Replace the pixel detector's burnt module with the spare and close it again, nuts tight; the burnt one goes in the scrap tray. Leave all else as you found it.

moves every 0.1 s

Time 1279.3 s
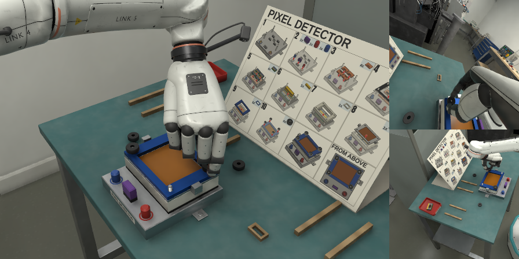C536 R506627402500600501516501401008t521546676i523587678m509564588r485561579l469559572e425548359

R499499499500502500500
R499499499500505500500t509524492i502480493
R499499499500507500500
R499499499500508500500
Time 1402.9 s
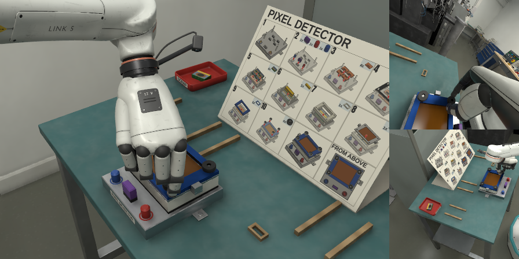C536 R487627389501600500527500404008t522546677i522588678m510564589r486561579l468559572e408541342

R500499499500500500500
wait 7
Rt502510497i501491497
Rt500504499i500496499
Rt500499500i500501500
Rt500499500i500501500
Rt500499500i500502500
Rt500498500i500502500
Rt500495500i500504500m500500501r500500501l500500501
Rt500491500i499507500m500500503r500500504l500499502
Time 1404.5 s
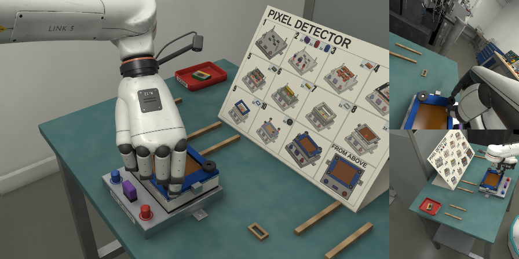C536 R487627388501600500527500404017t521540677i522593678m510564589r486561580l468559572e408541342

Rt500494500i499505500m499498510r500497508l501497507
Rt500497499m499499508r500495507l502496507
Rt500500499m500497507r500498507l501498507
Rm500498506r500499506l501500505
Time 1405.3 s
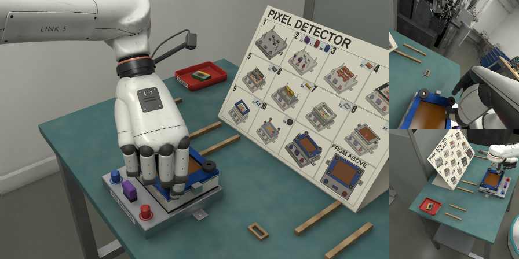C536 R488626389500600500540500408021t521536676i521597678m509560604r486557594l470556584e406540340

R500497499500462500500m500501502
R499498499500453500500m500501502
R499499499501449499500
R499500499501450499500
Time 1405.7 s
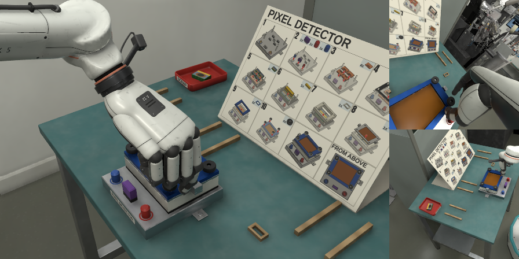C536 R487626389499600499585501448022t521536676i521597678m509561605r486557594l470556584e393540323

R499499499501455499500
R499499499501460499500
R499499499502467499500
R500499499502473499500
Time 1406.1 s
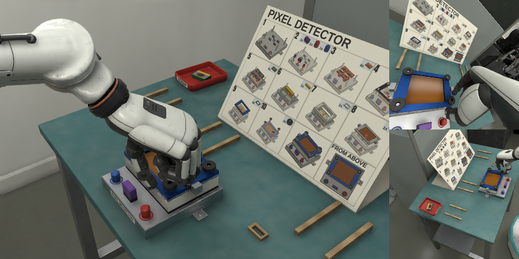C536 R487626389499600499599501512022t521536676i521597678m509561606r486557594l470556584e379544313

R500499499501476499500
R500498499501477499500
R501499499501478500500
R501499499501479500500
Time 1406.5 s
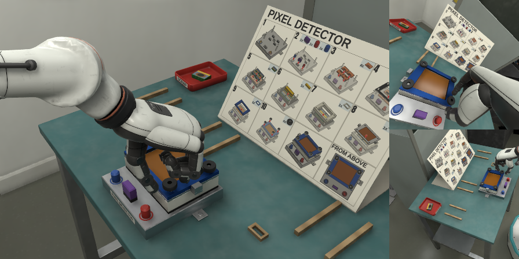C536 R487626389500600498589501546022t521536676i521597678m509561606r486557594l470556584e374546315

R501500499502479500500
R501500499502479500500
R501500499501479500500
R500499500501478500500
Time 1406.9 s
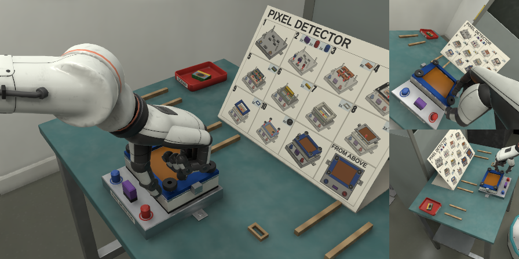C536 R487626388501600499569500572022t521536676i521597678m509561606r486557594l470556584e373545320

R500499500501477501500
R501499500501476501500
R501500500501476501500
R501500500500473501500
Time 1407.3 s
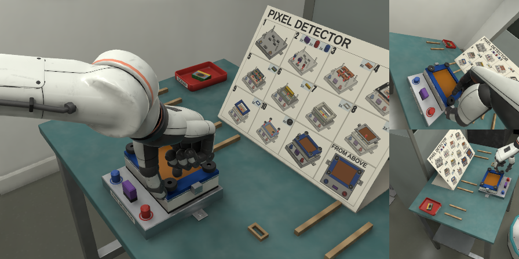C536 R487626388501600499538500592022t521536676i521597678m509561606r486557594l470556584e380542326

R501500500500468501500
R501501499500465501500
R500501499500461502500
R500500500499457502500
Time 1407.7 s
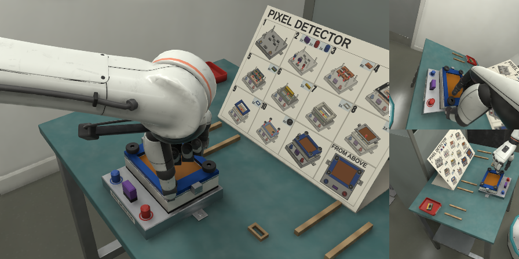C536 R487626388503600500491501600022t521536676i521597678m509561606r486557594l470556584e396540331

R501502501499462502500
R501504501499473503500
R500503500500485503500
R500501499500494502500
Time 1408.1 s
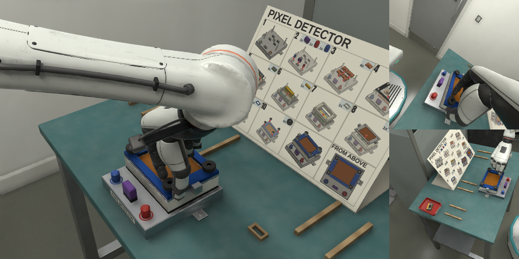C536 R487627388501600501449500586022t521536676i521597678m509561606r486557594l470556584e411540335

hold
Ri500498499
Rt500504500i500494499
Ri500495500
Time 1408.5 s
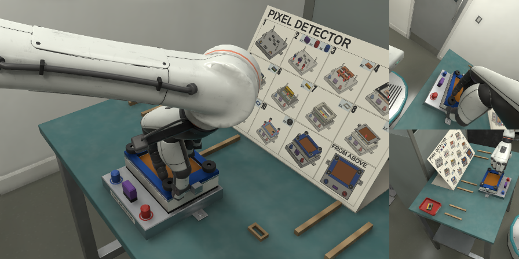C536 R487627388501600500449500586020t521537676i522595678m509561606r486557594l470556584e411541335

Rt500504500
Rt500503500i500496500
Rt500503500i500495500
Rt500504500i500495500
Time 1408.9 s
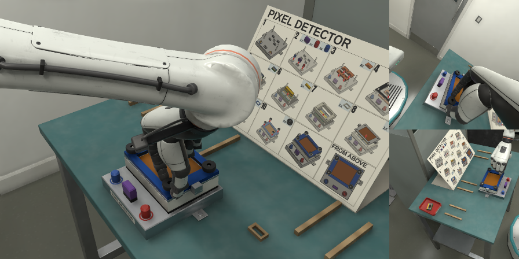C536 R487627388501600500449500586012t522542676i522590678m509561606r486557594l470556584e412541335

Ri500501500
Rt500503500
Rt499500500i501496499
Rt500503499i501491498m500500498r500500498l501500499
Rt500507498i501488497m500499495r500500496l501501496
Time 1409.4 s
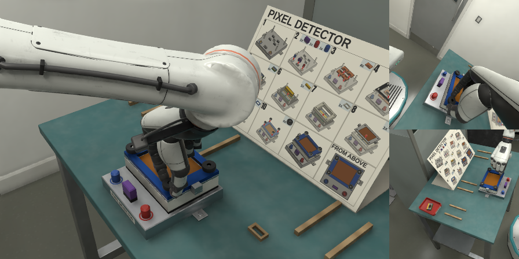C536 R487627388501600500449500586009t522544676i522589678m509562605r486557593l470556583e411541335

Rt501509498i501488497r500500496
R500499499500504500500m500500495r500500496l501501496
R500499499500511500500m500500495r500500496l501501497
R499499500500519499500m500500495r500501496l500501497
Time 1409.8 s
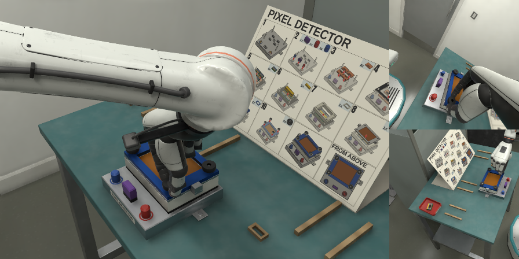C536 R487627388500600500460500591008t521545676i522588678m510561598r486557587l470557578e410540335

R499499500500527499500m500500496r500501496l500500497
R500499499500531499500i501491498m500500496r500501496l500501497
R500500498501532499500m500500496r500501496l500501497
R499500498501532499500m500500496r500501496l500501497
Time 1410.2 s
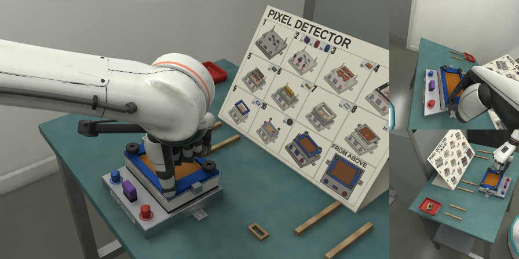C536 R487627389499600499505501600008t521545676i522588678m510562592r486559582l470559574e396540331

R499500499501532499500
R500500499500531498500m499502498r499502498l500501499
R499500499500531498500
R499500499500529498500
